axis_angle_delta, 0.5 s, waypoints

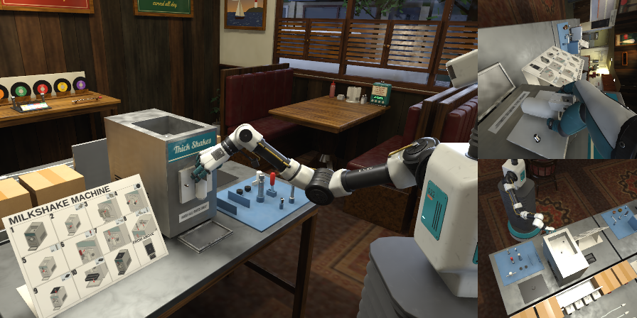R 663 -457 237, 54 -38 -75, 56 83 -2, 34, tips 16 22 124, 24 72 126, 6 69 126, -10 43 56, -22 42 51. Base. Camera 490 689 759, 3 -93 -36, -100 -4 3

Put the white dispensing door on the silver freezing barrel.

position: 0.0 0.0 0.0; rotation: -0.19 -0.01 0.98 0.3; gripper: 5.9; thumb: -0.1 -1.2 0.0; index: -0.1 1.1 0.0; middle: 0.0 1.4 0.0; ring: 0.0 -0.2 0.6; little: 0.0 -0.2 0.4
base: 0.0 0.0 0.0
